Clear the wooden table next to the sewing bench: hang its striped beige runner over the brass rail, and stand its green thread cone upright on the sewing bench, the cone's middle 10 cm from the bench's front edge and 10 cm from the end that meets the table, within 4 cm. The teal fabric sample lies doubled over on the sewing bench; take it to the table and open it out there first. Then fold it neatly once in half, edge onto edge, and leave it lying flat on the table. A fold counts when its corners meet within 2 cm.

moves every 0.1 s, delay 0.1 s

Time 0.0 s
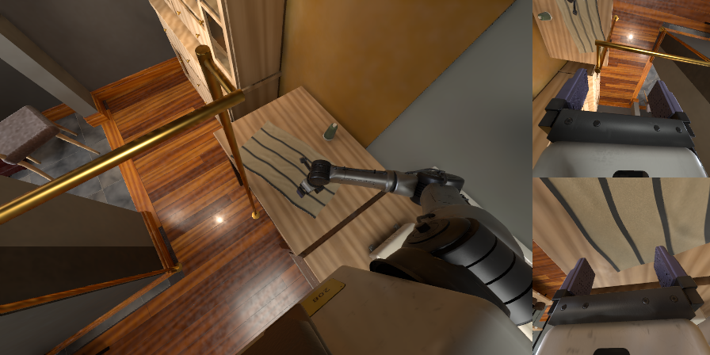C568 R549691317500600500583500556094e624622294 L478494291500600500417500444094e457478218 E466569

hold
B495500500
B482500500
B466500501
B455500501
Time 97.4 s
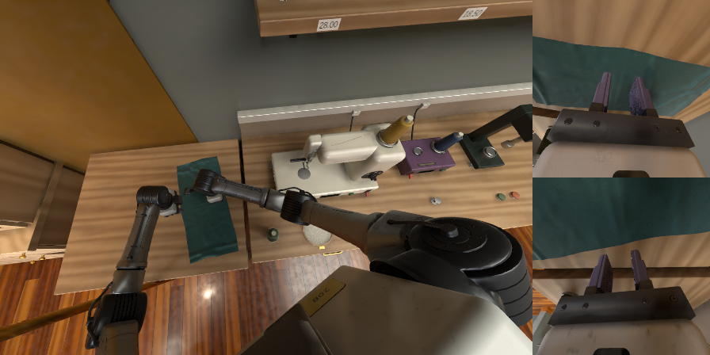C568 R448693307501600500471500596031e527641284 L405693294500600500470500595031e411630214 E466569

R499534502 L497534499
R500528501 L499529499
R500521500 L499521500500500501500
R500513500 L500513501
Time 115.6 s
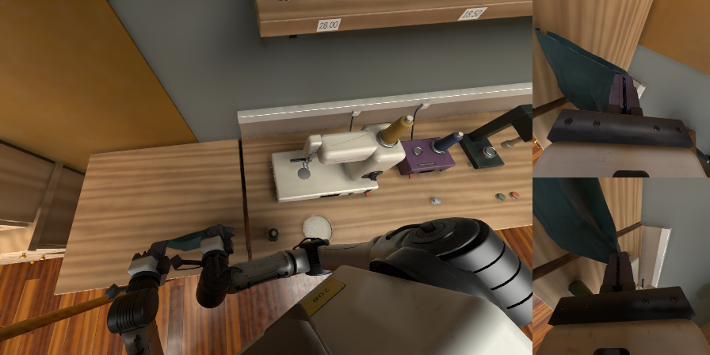C568 R461647268479563575482422560002e542655247 L417647256478563574483422561002e445647147 E466569

hold
R500500500
hold
hold
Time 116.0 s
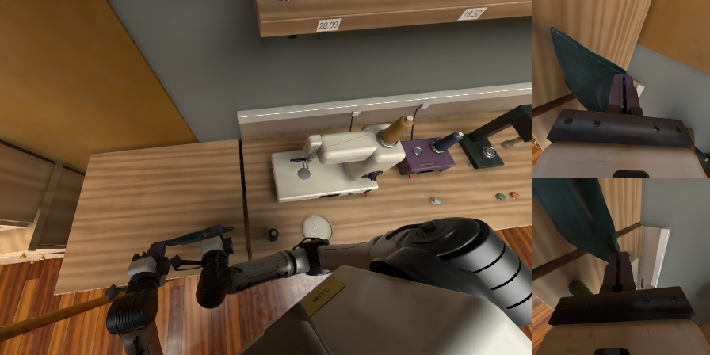C568 R461646268479563575482422560002e542655247 L417646256478562575483422560002e445647147 E466569

hold
hold
hold
hold
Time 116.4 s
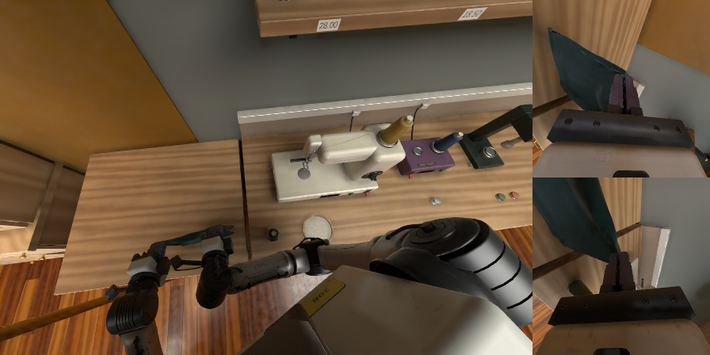C568 R461646268479563575482422560002e542655247 L417646256478562575483422560002e445647147 E466569

hold
hold
hold
hold
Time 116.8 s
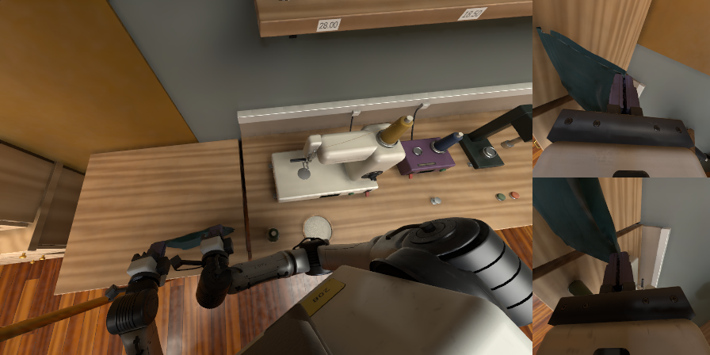C568 R461646268479563575482422560002e542655247 L417646256478562575483422560002e445647147 E466569

hold
hold
hold
hold
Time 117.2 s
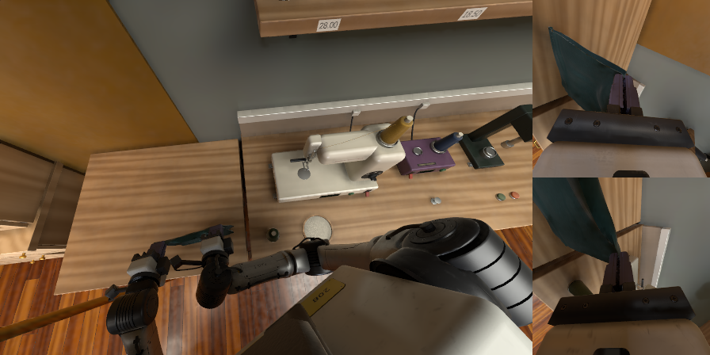C568 R461646268479563575482422560002e542655247 L417646256478562575483422560002e445647147 E466569

hold
hold
hold
hold
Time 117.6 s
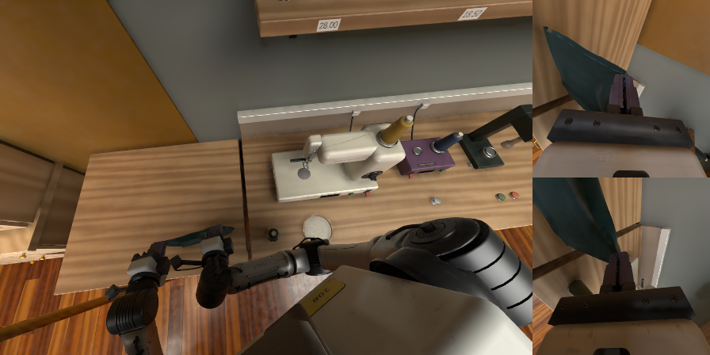C568 R461646268479563575482422560002e542655247 L417646256478562575483422560002e445647147 E466569

hold
hold
hold
hold
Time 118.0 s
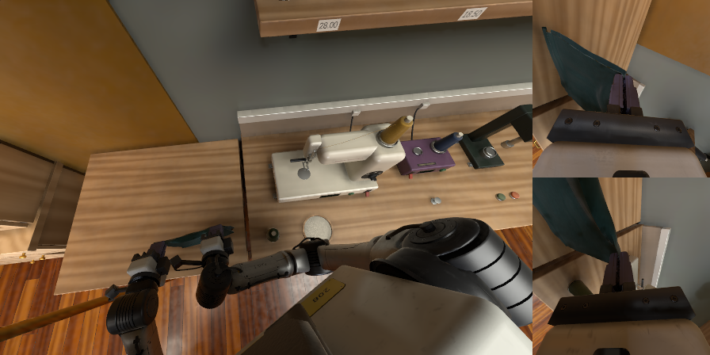C568 R461646268479563575482422560002e542655247 L417646256478562575483422560002e445647147 E466569

hold
hold
hold
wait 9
R500502500500501501500 L500502501500501500500
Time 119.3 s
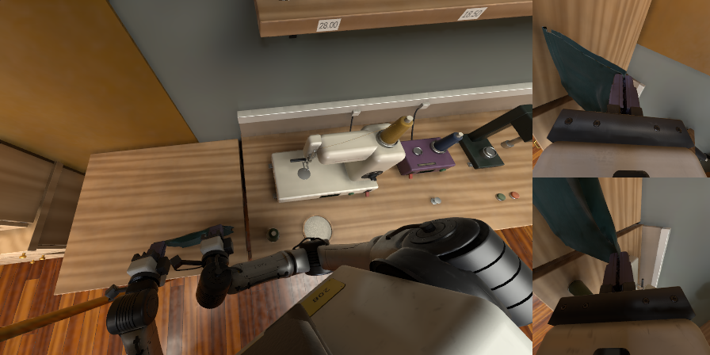C568 R461646268479563575482422560002e542655247 L417646256478562575483422560002e445647147 E466569

R500505500499502501500 L499505503499502500500
R500509502498502500500 L498509506498503500500
R500513504497502499500 L498513509497503499500
R499517507495502499500 L498517511495503499500
